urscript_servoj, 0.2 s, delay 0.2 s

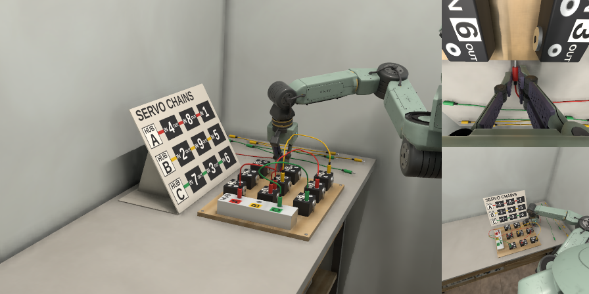R joints 70 112 -88 116 -80 93 -44, 650 -131 32, 0 -25 -97, 100 0 0, 10. Torso joints 601. Base. Camera 174 1448 604, 38 -87 -30, -91 -41 3
servoj([1.2188, 1.9519, -1.5301, 2.0267, -1.3896, 1.6217, -0.7695])
rq_move(233)
set_torso([0.601])
set_base([0.000, 0.000, 0.0000])

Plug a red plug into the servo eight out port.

servoj([1.2494, 1.9180, -1.4781, 1.9987, -1.3230, 1.6071, -0.8105])
rq_move(239)
set_base([0.000, 0.000, 0.0005])
